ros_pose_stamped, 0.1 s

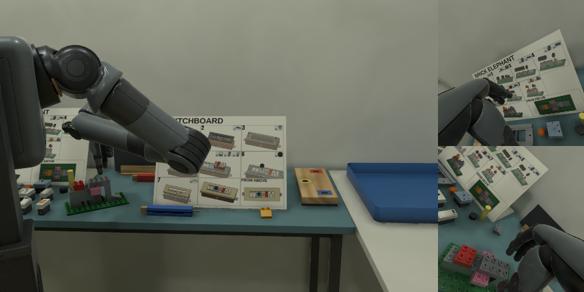R 429 -277 891, -1 1 -100, 98 -18 -1, 46, tips 17 16 124, 26 78 125, 6 78 125, -13 41 65. L 604 -59 1043, 0 0 -100, -100 0 0, 96, tips 17 13 122, 29 -106 123, 6 -107 125, -18 -107 121. Base. Camera -830 -177 1286, 89 -36 -27, -38 -92 -3
right_pose: {position: {x: 0.4291, y: -0.2770, z: 0.8908}, orientation: {x: -0.768, y: -0.640, z: 0.003, w: 0.006}}
right_gripper: {position: 0.0456}
right_thumb: {thumb_x: 0.0165, thumb_y: 0.0158, thumb_z: 0.1237}
right_index: {index_x: 0.0264, index_y: 0.0778, index_z: 0.1248}
right_middle: {middle_x: 0.0056, middle_y: 0.0780, middle_z: 0.1247}
right_ring: {ring_x: -0.0132, ring_y: 0.0407, ring_z: 0.0651}
left_pose: {position: {x: 0.6043, y: -0.0589, z: 1.0430}, orientation: {x: 0.707, y: -0.707, z: 0.000, w: 0.001}}
left_gripper: {position: 0.0960}
left_thumb: {thumb_x: 0.0168, thumb_y: 0.0126, thumb_z: 0.1220}
left_index: {index_x: 0.0291, index_y: -0.1060, index_z: 0.1235}
left_middle: {middle_x: 0.0056, middle_y: -0.1069, middle_z: 0.1246}
left_ring: {ring_x: -0.0180, ring_y: -0.1070, ring_z: 0.1210}
base: {forward: 0.0000, left: 0.0000, turn_left: 0.000}

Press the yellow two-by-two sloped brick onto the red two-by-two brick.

right_pose: {position: {x: 0.3925, y: -0.3216, z: 0.8808}, orientation: {x: -0.824, y: -0.567, z: 0.002, w: 0.002}}
right_gripper: {position: 0.0471}
right_thumb: {thumb_x: 0.0166, thumb_y: 0.0147, thumb_z: 0.1237}
right_index: {index_x: 0.0261, index_y: 0.0784, index_z: 0.1248}
right_ring: {ring_x: -0.0134, ring_y: 0.0406, ring_z: 0.0653}
left_pose: {position: {x: 0.6035, y: -0.0587, z: 1.0437}, orientation: {x: 0.707, y: -0.707, z: 0.001, w: 0.000}}
